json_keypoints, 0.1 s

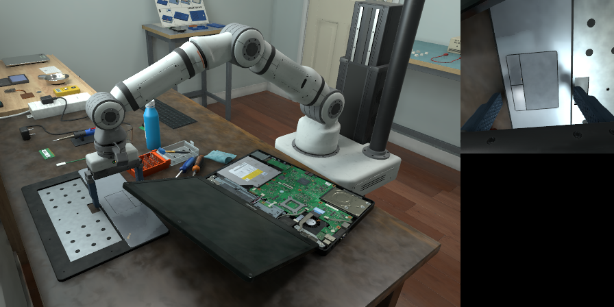R 753 -20 17, 0 0 -100, 100 4 0, 103. Base. Camera 945 730 546, -50 -71 -49, -82 57 2
{"arm": {"points": [752.6, -20.6, 136.9, 691.7, -22.6, 16.7, 814.2, -17.9, 17.1]}, "base": [0.0, 0.0, 0.000]}

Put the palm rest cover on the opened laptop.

{"arm": {"points": [752.8, -20.6, 134.5, 691.9, -22.5, 14.3, 814.3, -17.8, 14.7]}, "base": [0.1, 0.0, 0.000]}
